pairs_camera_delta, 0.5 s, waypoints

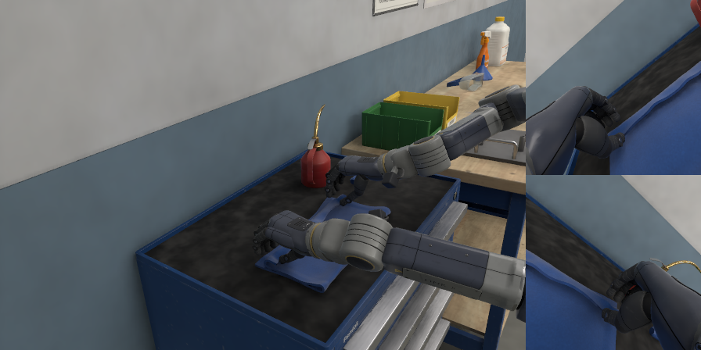R 177 50 1034, -31 72 61, -76 -58 30, 20, tips 15 30 124, 21 65 126, 4 64 125, -12 63 121, -28 66 109. L 29 147 845, -31 64 71, 62 70 -35, 19, tips 15 -30 124, 21 -64 125, 4 -64 125, -12 -64 122, -28 -64 109. Camera 515, -6 -91 -41

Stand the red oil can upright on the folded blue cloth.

R: position x=+2 y=-8 z=-5 rotation rx=+0.1 ry=-0.1 rz=+0.1 grip=+1 thumb thumb_x=+0 thumb_y=+0 thumb_z=+0 index index_x=+0 index_y=-1 index_z=-1 middle middle_x=+0 middle_y=+0 middle_z=+0 ring ring_x=+0 ring_y=+2 ring_z=+0 little little_x=+0 little_y=+1 little_z=+0 | L: position x=+2 y=-8 z=-4 rotation rx=-0.7 ry=+0.4 rz=-0.8 grip=+1 thumb thumb_x=+0 thumb_y=+0 thumb_z=+0 index index_x=+0 index_y=+0 index_z=+0 middle middle_x=+0 middle_y=+0 middle_z=+0 ring ring_x=+0 ring_y=+0 ring_z=+0 little little_x=+0 little_y=-3 little_z=+0
